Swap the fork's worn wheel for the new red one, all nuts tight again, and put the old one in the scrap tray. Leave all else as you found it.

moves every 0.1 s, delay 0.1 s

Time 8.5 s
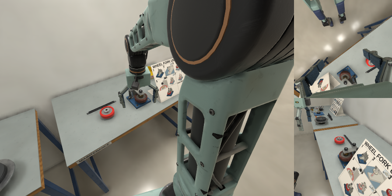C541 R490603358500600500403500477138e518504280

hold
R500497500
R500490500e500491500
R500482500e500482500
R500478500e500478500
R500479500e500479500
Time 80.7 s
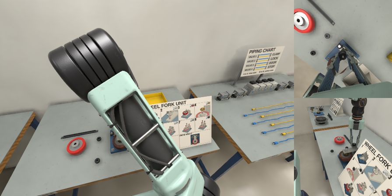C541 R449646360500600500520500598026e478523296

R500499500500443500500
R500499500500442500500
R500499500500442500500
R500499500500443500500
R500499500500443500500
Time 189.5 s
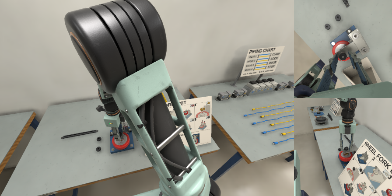C541 R462646343500600500501500600042e491513290

R500500500500441500500
R499500500500441500500
R500500500500441500500
R500500500500440500500
R500500500500441500500
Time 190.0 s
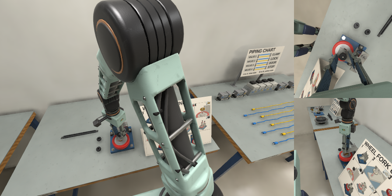C541 R462646343500600501410500544042e497512294

R500500500500441500500
R501500500499441500500
R501500500499440500500
R500500500500441500500
R500500500500441500500
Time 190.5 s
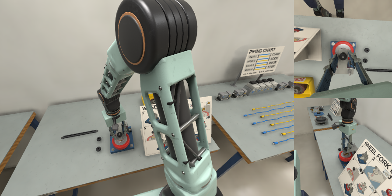C541 R462646343500600500421500438042e503512299

R500500500500442500500
R500500500500441500500
R500500500500440500500
R500500500500441500500
R500500500500442500500
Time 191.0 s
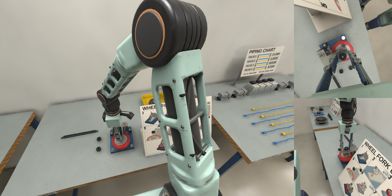C541 R462646343500600500521500402042e508513304

R500500500500441500500
R500500500500440500500
R500500500500441500500
R500500500500449500473
R500500501500492500500
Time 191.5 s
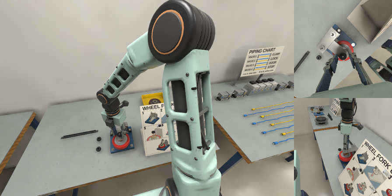C541 R461646343500600500597500475042e515515309

R500500500500535500500
R499500500500555500500
R500500499500559500500
R500500499500560500500
R500500500500560500500
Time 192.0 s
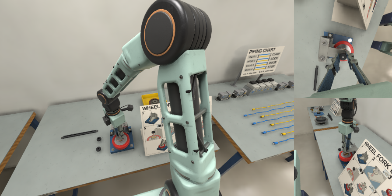C541 R461646343500600500557500418026e512514307

R500500500500560500500
R499500500500559500500
R499500500500559500500
R499500500500559500500
R499500500500559500500
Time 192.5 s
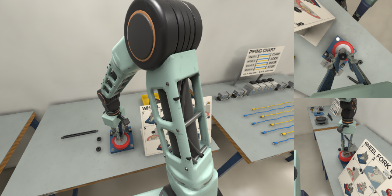C541 R462646343500600500450500413026e505513301

R499500500500558500500
R500500500500560500500
R500500500500560500500
R500500500500558500500
R500500500500558500500
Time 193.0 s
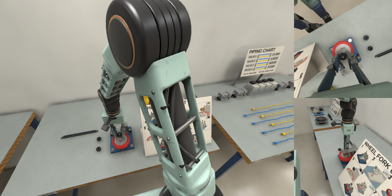C541 R462646343500600500400500508026e500512297

R500500500500559500500
R500500500500559500500
R500500500500559500500
R500500500500559500500
R500500500500559500500
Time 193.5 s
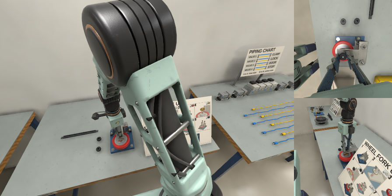C541 R462646343500600500462500593026e494513292

R500500500500560500500
R500500500500559500500
R500500500500556500500
R500500500500533500500
R500500500500511500500
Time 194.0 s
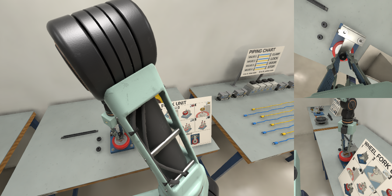C541 R462646343500600500562500578026e488514287

hold
hold
R500500500500475500516
R500500500500450500500
R500500500500441500500
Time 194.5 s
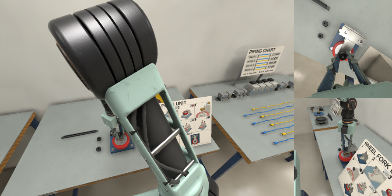C541 R461646343500600500533500594037e490513289

R500500500500442500500
R500500500500441500500
R500500500500440500500
R500500500500441500500
R500500500500441500500
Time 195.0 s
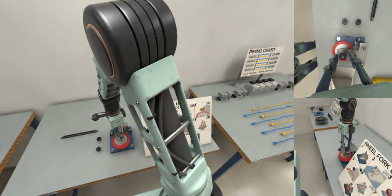C541 R461646343500600501438500579042e495513292

R501500500500442500500
R501500499500442500500
R500500499500441500500
R500500500500441499500
R500500501500440499500
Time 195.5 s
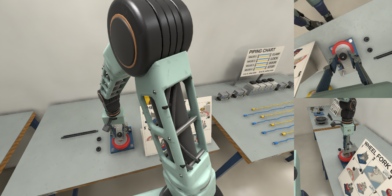C541 R462646343500600501402500479042e500512297

R500500500499441500500
R500500500499441500500
R500500500500440500500
R500500500500441500500
R500500500500442500500
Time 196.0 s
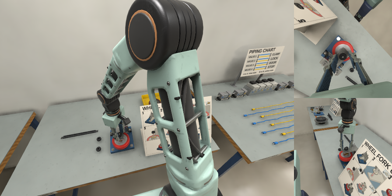C541 R462646343500600500477500403042e506513302

R500500501500442500500
R500500500500441500500
R500500500500440500500
R500500500500441500500
R500500500500441500500
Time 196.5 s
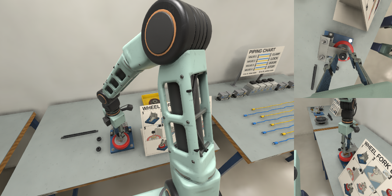C541 R462646343500600500577500436042e512514307

R500500500500449500473
R500500500500490500500
R500500500500535500500
R499500499500556500500
R500500500500560500500
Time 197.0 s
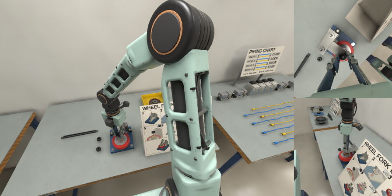C541 R462646343500600500587500450027e514515309

R500500500500559500500
R500500500500559500500
R500500500500560500500
R500500500500559500500
R500500500500559500500
